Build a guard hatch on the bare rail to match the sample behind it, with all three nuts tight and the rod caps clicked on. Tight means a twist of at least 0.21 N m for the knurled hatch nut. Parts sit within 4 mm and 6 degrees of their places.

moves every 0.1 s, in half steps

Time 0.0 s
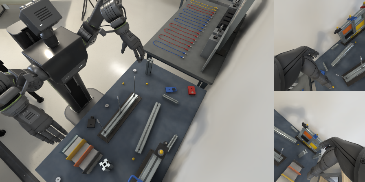C560 R434624287500600500584500446081t513490603i518589604m503590605r489590602l476588586e342602309 L495629374500600500416500554081t513510603i518411604m503410605r489410602l476412586e466599461

R499498502 L499498502
hold
Ri501500500r500491501l500498501
Rm501500500r500464495l502480506 L499500502
Ri502500500m502500500r502446473l505455497
Rr502455456l506448474
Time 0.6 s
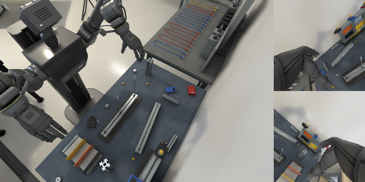C560 R434624287500600500584500446081t513490603i519589604m504590605r489555597l478567591e343602309 L495629374500600500416500554081t513510603i518411604m503410605r489410602l476412586e467599461

Rl504465460
Rr501496480
Rl500499487
Rr500500498l501500498
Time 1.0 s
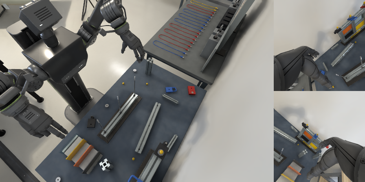C560 R434624287500600500584500446081t513489603i520589604m505590605r492533559l482532553e343602309 L495629374500600500416500554081t513510603i518411604m503410605r489410602l476412586e467599461

R499494502r500501496l500501498 L499494502
R499482502r500501497l500501497e502484499 L499482502e499484498
R499466502e502466499 L499466502e499466498
R499448502r500500499e502452499 L499448502e499452498
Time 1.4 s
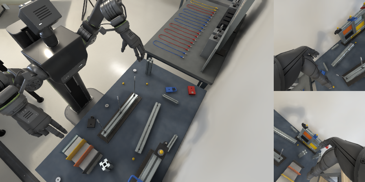C560 R434621287500600500584500446081t513489603i520589604m505590605r492534556l482533550e343600310 L495626374500600500416500554081t513510603i518411604m503410605r489410602l476412586e466597461

R497440503e504446501 L497440503e501448498
R499440502e504446501 L497440503e501448498
R499444502e502448501 L499444502e501448498
R499448502e502450499 L501448502e501450498
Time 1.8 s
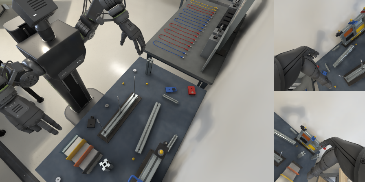C560 R434611287500600500584500446081t513489603i520589604m505590605r492534555l482533550e343590310 L495616374500600500416500554081t513510603i518411604m503410605r489410602l476412586e466587461

R499450502e500450500 L498450501e501450498
R499448502e502450499 L498450501e502450499
R499454502e499450498 L499454502e502450499
R499466502e497458497 L499466502e502456501
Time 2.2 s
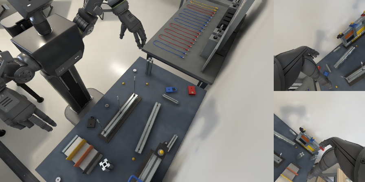C560 R434602287500600500584500446081t513489603i520589604m505590605r492534555l482533550e343581310 L495607373500600500416500554081t513510603i518411604m503410605r489410602l476412586e466578460

hold
hold
hold
hold
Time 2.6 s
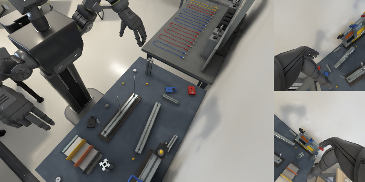C560 R434600287500600500584500446081t513489603i520589604m505590605r492534555l482533550e342578309 L495605373500600500416500554081t513510603i518411604m503410605r489410602l476412586e467575461

hold
R488516495501496498500t500501500i500497501m500499500
R477540484503490495500t500506501i500491501m500493500
R460576470506482492500t500511501i500486501m500488500
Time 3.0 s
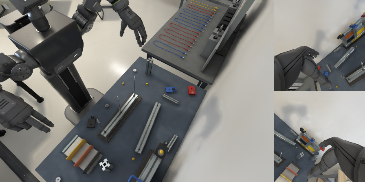C560 R432604285502600501586499449079t513493604i520583606m505586605r492534555l482533550e340581307 L495605374500600500416500554081t513510603i518411604m503410605r489410602l476412586e467575461

R445602461510476491500t500508501m500488500
R432620459512472490500t500506500i500497500m500495500
R423622463514472492500t500505500i500499500m500496500e433668440
R428608472513476494500t500501500m500499500e445654461
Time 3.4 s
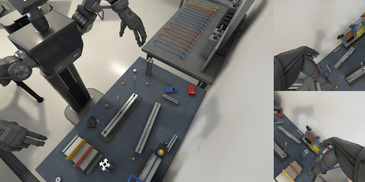C560 R419626277507599510593497464062t513502604i520576606m505577605r492534555l482533550e327606296 L495605373500600500416500554081t513510603i518411604m503410605r489410602l476412586e467575461

R437590482512478499500t500510501i500494500m500494500r500500499l500500499e452602493
R440580488509482502500t500502500i500499500m500498500r499500500l501500500e448526529
R428588481511484501500t500510500i500497500m500496500r500500499e440486552
R413600471511486501500t500498500i500502500m500501500r500500501l500500501e444484553
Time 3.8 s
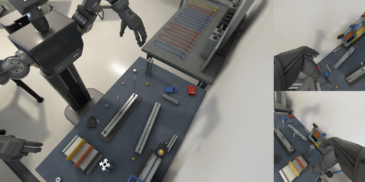C560 R408642274507598518597498475052t513508605i520573606m505573605r491534555l482533550e317616298 L495605374500600500416500554081t513510603i518411604m503410605r489410602l476412586e467575461

R415604464513488501500e457498539
R429602462513492501500
R466592468513500501500
R508578475511510501500
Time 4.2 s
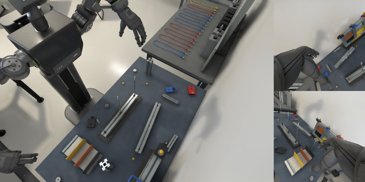C560 R398660267507596526598499478057t513504605i520574606m505574605r492534556l482533550e312617303 L495605373500600500416500554081t513510603i518411604m503410605r489410602l476412586e467575461

R558570484510520499500
R596568487510530499500
R620568491510536497500
R631570494509540493500
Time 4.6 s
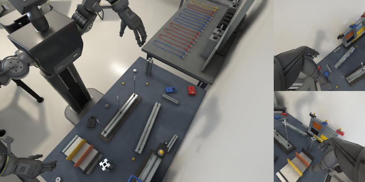C560 R415673265512594531592501461058t513504605i520574606m505574605r492534556l482533550e320624294 L495605373500600500416500554081t513510603i518411604m503410605r489410602l476412586e467575461

R634570498510542491500
R637568501509542489500
R637566501509542489500
R638564503507542490500
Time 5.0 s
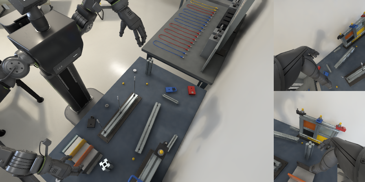C560 R439686264525591533580500440058t513504605i520574606m505574605r492534556l482533550e335642285 L495605373500600500416500554081t513510603i518411604m503410605r489410602l476412586e467575461

R637560501507544490500
R631556501509542489500
R606548499507534490500
R575542500504526491500
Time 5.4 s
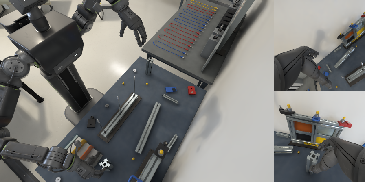C560 R461696264537587532564501424058t513504605i520574606m505574605r492534556l482533550e354658283 L495605373500600500416500554081t513510603i518411604m503410605r489410602l476412586e466574461

R540526501
R517512501
hold
hold
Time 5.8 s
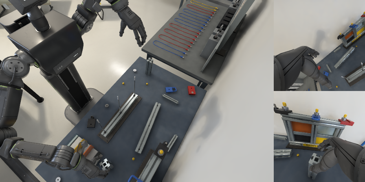C560 R465699263540587530561500421058t513504605i520574606m505574605r492534556l482533550e359662284 L495605373500600500416500554081t513510603i518411604m503410605r489410602l476412586e466574461

hold
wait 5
R497496505
hold
R499496502
